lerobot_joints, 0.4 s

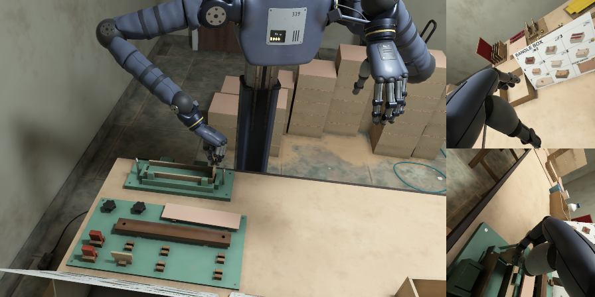R joints -8 79 -39 128 51 -18 -31, 335 -245 96, 33 -2 -94, 28 96 7, 0, tips 15 38 124, 16 54 125, 7 45 63, -10 43 56, -22 42 51. L joints 78 14 -45 97 41 -115 51, 576 61 463, 0 0 -100, -100 0 0, 96, tips 15 12 123, 21 -106 124, 4 -106 125, -13 -107 122, -28 -104 102. Torso joints 793. Base. Camera 1207 -367 902, -75 13 -65, 14 99 3
{"right_j1.pos": -8.2, "right_j2.pos": 79.0, "right_j3.pos": -38.7, "right_j4.pos": 127.8, "right_j5.pos": 51.5, "right_j6.pos": -18.3, "right_j7.pos": -30.7, "right_grip.pos": 0, "right_thumb_x.pos": 15.2, "right_thumb_y.pos": 38.3, "right_thumb_z.pos": 123.6, "right_index_x.pos": 16.3, "right_index_y.pos": 54.5, "right_index_z.pos": 125.2, "right_middle_x.pos": 6.5, "right_middle_y.pos": 45.0, "right_middle_z.pos": 62.6, "right_ring_x.pos": -10.2, "right_ring_y.pos": 43.0, "right_ring_z.pos": 56.1, "right_little_x.pos": -21.8, "right_little_y.pos": 41.8, "right_little_z.pos": 51.1, "left_j1.pos": 77.7, "left_j2.pos": 14.2, "left_j3.pos": -44.7, "left_j4.pos": 97.0, "left_j5.pos": 40.7, "left_j6.pos": -114.9, "left_j7.pos": 51.2, "left_grip.pos": 100, "left_thumb_x.pos": 15.1, "left_thumb_y.pos": 12.0, "left_thumb_z.pos": 123.1, "left_index_x.pos": 21.1, "left_index_y.pos": -105.7, "left_index_z.pos": 124.2, "left_middle_x.pos": 4.0, "left_middle_y.pos": -106.2, "left_middle_z.pos": 125.3, "left_ring_x.pos": -12.5, "left_ring_y.pos": -106.9, "left_ring_z.pos": 121.5, "left_little_x.pos": -28.1, "left_little_y.pos": -104.4, "left_little_z.pos": 102.2, "t1.pos": 793.5, "forward.pos": 0.0, "left.pos": 0.0, "turn_left.pos": 0.0}

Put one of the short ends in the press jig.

{"right_j1.pos": -7.2, "right_j2.pos": 77.6, "right_j3.pos": -40.3, "right_j4.pos": 126.1, "right_j5.pos": 52.9, "right_j6.pos": -17.8, "right_j7.pos": -33.1, "right_grip.pos": 0, "right_thumb_x.pos": 15.5, "right_thumb_y.pos": 44.3, "right_thumb_z.pos": 121.7, "right_index_x.pos": 17.3, "right_index_y.pos": 48.3, "right_index_z.pos": 122.7, "right_middle_x.pos": 6.5, "right_middle_y.pos": 44.3, "right_middle_z.pos": 63.1, "right_ring_x.pos": -10.7, "right_ring_y.pos": 42.6, "right_ring_z.pos": 55.6, "right_little_x.pos": -21.2, "right_little_y.pos": 41.0, "right_little_z.pos": 51.3, "left_j1.pos": 77.7, "left_j2.pos": 14.2, "left_j3.pos": -44.7, "left_j4.pos": 97.0, "left_j5.pos": 40.7, "left_j6.pos": -114.9, "left_j7.pos": 51.2, "left_grip.pos": 100, "left_thumb_x.pos": 15.1, "left_thumb_y.pos": 12.0, "left_thumb_z.pos": 123.1, "left_index_x.pos": 21.1, "left_index_y.pos": -105.7, "left_index_z.pos": 124.2, "left_middle_x.pos": 4.0, "left_middle_y.pos": -106.2, "left_middle_z.pos": 125.3, "left_ring_x.pos": -12.6, "left_ring_y.pos": -106.9, "left_ring_z.pos": 121.5, "left_little_x.pos": -28.2, "left_little_y.pos": -104.4, "left_little_z.pos": 102.2, "t1.pos": 793.5, "forward.pos": 0.0, "left.pos": 0.0, "turn_left.pos": 0.0}
